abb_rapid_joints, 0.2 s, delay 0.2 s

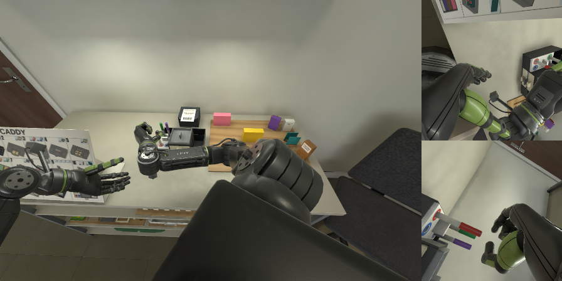R joints 27 38 -45 108 -36 -86 -1, 533 -354 167, 26 -95 -20, 97 25 4, 9, tips 18 29 106, 18 64 108, 6 44 74, -10 40 66, -21 39 59. L joints 63 10 -65 75 92 -72 110, 464 -144 183, -43 -88 -20, -28 -8 96, 96, tips 15 12 123, 21 -106 124, 4 -106 125, -13 -107 122, -28 -104 102. Torso joints 452. Base. Head -58 47. Camera 66 -69 621, 36 -58 -73, -85 -53 0
T_ROB_R: MoveAbsJ [27.1,37.7,-45.2,108.1,-36.1,-85.8,-0.8], vmax, fine, tool0;
T_ROB_R: g_MoveTo 9.4;
T_ROB_R: Set_thumb [17.8,29.4,106.1];
T_ROB_R: Set_index [17.8,64.0,108.2];
T_ROB_R: Set_middle [6.5,43.6,73.8];
T_ROB_R: Set_ring [-9.8,40.0,65.6];
T_ROB_R: Set_little [-21.4,38.8,58.9];
T_ROB_L: MoveAbsJ [63.4,10.1,-64.8,74.5,91.8,-72.3,110.0], vmax, fine, tool0;
T_ROB_L: g_MoveTo 96.0;
T_ROB_L: Set_thumb [15.0,12.0,123.1];
T_ROB_L: Set_index [21.1,-105.7,124.2];
T_ROB_L: Set_middle [4.0,-106.2,125.3];
T_ROB_L: Set_ring [-12.6,-106.9,121.5];
T_ROB_L: Set_little [-28.2,-104.4,102.2];
Set_torso [452.2];
Set_base [0.0,0.0,0.0];
Set_head [-58.0,47.0];

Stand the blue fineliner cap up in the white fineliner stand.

T_ROB_R: MoveAbsJ [28.4,38.0,-45.7,109.4,-35.0,-87.3,-1.9], vmax, fine, tool0;
T_ROB_R: Set_thumb [17.8,29.5,106.0];
T_ROB_R: Set_index [18.2,64.1,108.1];
T_ROB_R: Set_middle [6.5,43.9,73.5];
T_ROB_R: Set_little [-21.1,39.0,58.9];
T_ROB_L: Set_index [21.1,-105.6,124.2];
Set_base [0.1,0.0,0.0];
